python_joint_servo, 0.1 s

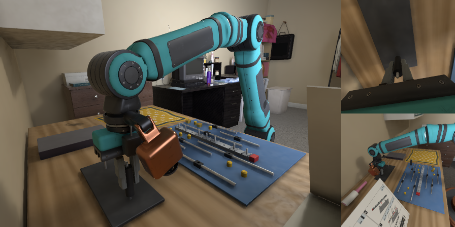R joints 6 27 80 0 73 -82, 906 -86 61, 0 0 -100, -97 24 0, 18. Base. Camera 1112 200 303, -75 -60 -27, -62 79 -3
arm.servo_j([0.101, 0.463, 1.394, 0.000, 1.278, -1.430])
arm.gripper.move(0.018)
base.move(0.000, 0.000, 0.000)

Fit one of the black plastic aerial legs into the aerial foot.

arm.servo_j([0.100, 0.465, 1.407, 0.000, 1.264, -1.429])
arm.gripper.move(0.000)
